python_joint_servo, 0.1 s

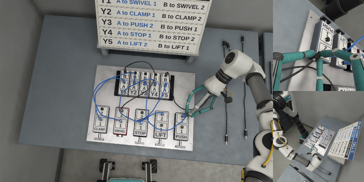R joints 75 42 -116 42 -42 99 91, 474 -287 53, -57 49 -66, 31 87 38, 13, tips 0 -16 199, 11 5 198, -8 8 198. Torso joints 429. Base. Camera 310 -67 1083, 24 1 -97, 2 -100 -1
arm.servo_j([1.306, 0.727, -2.020, 0.730, -0.731, 1.721, 1.588])
arm.gripper.move(0.013)
arm.move_thumb(0.000, -0.016, 0.199)
arm.move_index(0.011, 0.005, 0.198)
arm.move_middle(-0.008, 0.008, 0.198)
torso.move(0.429)
base.move(0.000, 0.000, 0.000)

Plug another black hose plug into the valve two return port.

arm.servo_j([1.305, 0.725, -2.021, 0.728, -0.733, 1.721, 1.587])
arm.gripper.move(0.019)
arm.move_thumb(0.000, -0.015, 0.199)
arm.move_index(0.011, 0.006, 0.198)
arm.move_middle(-0.020, 0.008, 0.201)
